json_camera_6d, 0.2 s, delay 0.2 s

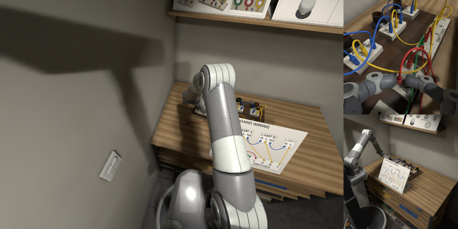R 321 -31 1003, 76 28 58, 13 81 -57, 12, tips 0 -19 158, 30 123 159, 0 17 160, -30 125 157. Base. Head 16 55. Camera 876, 0 -57 -82
{"arm": {"position": [0.321, -0.031, 1.003], "rotation": [0.631, -0.508, -0.586, 0.128, 0.813, -0.568], "gripper": 0.012, "thumb": [0.000, -0.019, 0.158], "index": [0.030, 0.123, 0.159], "middle": [0.000, 0.017, 0.160], "ring": [-0.030, 0.125, 0.157]}, "base": [0.000, 0.000, 0.000], "head": [0.276, 0.961]}

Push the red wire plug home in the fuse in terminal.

{"arm": {"position": [0.325, -0.039, 0.995], "rotation": [0.572, -0.528, -0.628, 0.130, 0.814, -0.566], "gripper": 0.011, "thumb": [0.000, -0.018, 0.158], "index": [0.030, 0.125, 0.157], "middle": [0.000, 0.016, 0.160], "ring": [-0.030, 0.125, 0.157]}, "base": [0.000, 0.000, 0.000], "head": [0.274, 0.961]}
